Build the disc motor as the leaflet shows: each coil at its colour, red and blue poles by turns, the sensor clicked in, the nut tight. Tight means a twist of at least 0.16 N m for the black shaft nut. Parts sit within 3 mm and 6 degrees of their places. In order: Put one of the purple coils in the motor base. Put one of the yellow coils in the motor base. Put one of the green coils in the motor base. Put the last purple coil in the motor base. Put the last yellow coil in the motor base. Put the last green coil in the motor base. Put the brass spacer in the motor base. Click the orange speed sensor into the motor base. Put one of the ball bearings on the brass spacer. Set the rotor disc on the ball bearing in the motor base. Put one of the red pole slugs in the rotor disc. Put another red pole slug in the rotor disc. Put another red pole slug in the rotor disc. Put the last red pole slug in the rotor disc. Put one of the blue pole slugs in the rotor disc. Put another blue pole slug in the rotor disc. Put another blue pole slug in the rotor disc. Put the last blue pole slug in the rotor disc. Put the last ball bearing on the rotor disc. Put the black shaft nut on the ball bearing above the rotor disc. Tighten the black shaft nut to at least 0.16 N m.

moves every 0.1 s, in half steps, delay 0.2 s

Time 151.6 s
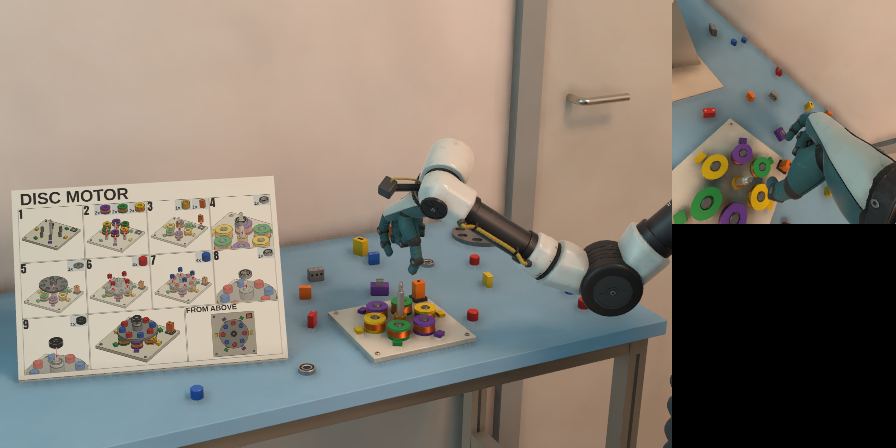C521 R524673659497600498450500586037t516509619i516579612m506544574r490540566l479539560e605665623

R454500437495478506500t500503498
R447500427495476506500t500502500i500498500
R441500419493472507500t501508498i501494498m500500498r500500498l500501498
R438502414491470509500t500502500i500498500m499500500r499500500l500500499
R435500414491470509500t500506499i501494498m500500498r500500498l500501498
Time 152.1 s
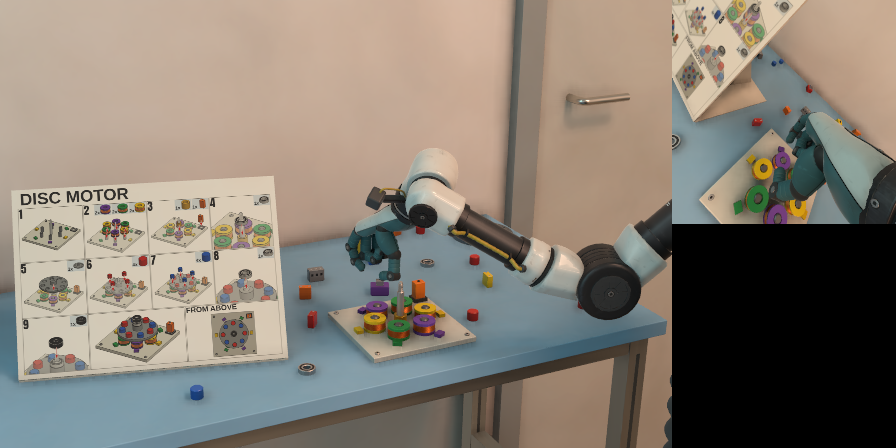C521 R511674643493599493434501575025t516519606i517573607m506544574r490540566l479539560e600661613

R434502412491470509500t500498501i500503501m500500501r500500501l501500501
R436506415491468509500
R440514420491466509500
R457528440493478507500i499502501
R475542462
